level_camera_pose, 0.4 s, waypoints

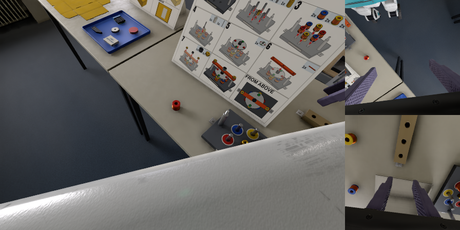R 474 385 290, -18 97 16, -69 -1 -73, 48. L -262 29 206, 0 100 0, -97 0 -24, 128. Base. Head -14 60. Camera 511, 0 87 50, 100 0 0
R619596322482597516431499427048 L435507302500600500403500476128 B500500500 E500500

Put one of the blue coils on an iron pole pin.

R637597353477595523430500429048
